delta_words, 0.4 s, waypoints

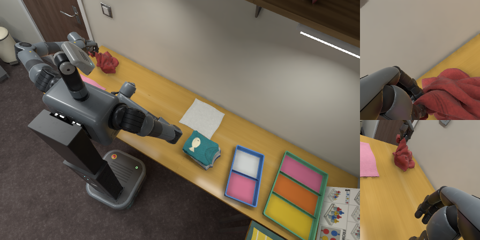R -211 1112 812, 0 100 0, -10 0 99, 34, tips 17 22 124, 26 72 124, 6 72 124, -15 72 121. L -529 1170 1228, 0 100 1, -46 1 -89, 0, tips 16 -43 121, 25 -59 124, 6 -59 123, -13 -55 121. Base. Camera 2115, 10 86 50, 99 -11 0

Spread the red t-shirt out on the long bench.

R right 1 near 1t500500500i500500500m500500500r500501500 L right 44 up 54 near 33 tipnear 1t506471484i498519492m500509496r500500500 B500500500
